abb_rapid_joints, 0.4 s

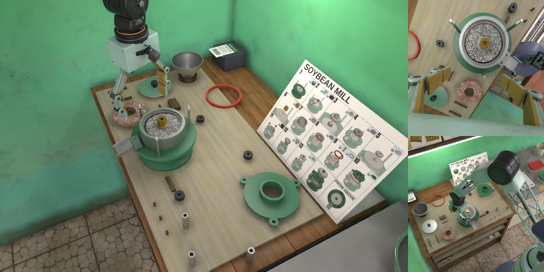R joints -29 38 113 -1 30 99, 643 342 160, 0 -1 -100, -93 -37 0, 154. Torso joints 230. Base. Camera 463 -462 835, 31 62 -72, 90 -44 0
MoveAbsJ [-29.4,37.6,112.9,-1.1,29.6,98.5], vmax, fine, tool0;
g_MoveTo 153.6;
Set_torso [230.0];
Set_base [0.0,0.0,0.0];

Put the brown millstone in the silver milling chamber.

MoveAbsJ [-35.2,42.6,110.5,0.4,26.8,102.9], vmax, fine, tool0;
g_MoveTo 143.6;
